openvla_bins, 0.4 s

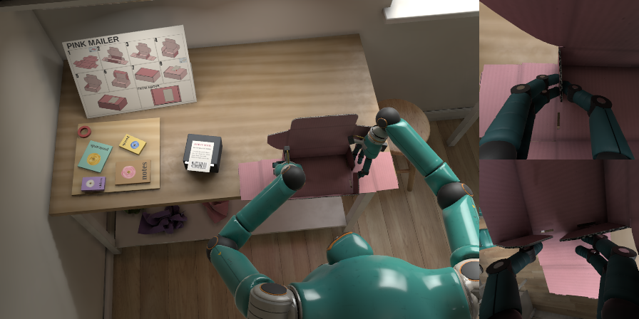R 407 27 1570, -20 65 74, 8 -74 67, 54, tips 0 -34 144, 12 41 146, -12 33 146. L 157 23 1577, 0 -13 99, 100 -6 0, 0, tips 0 9 144, 12 -5 146, -12 -3 146. Base. Camera 2286, -3 -44 -90

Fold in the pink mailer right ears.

98 135 130 137 122 120 60 128 122 130 128 130 129 128 130 129 128 128 128 128 128 128 0 128 128 128 128 128 128 128 128 128 128 128 128
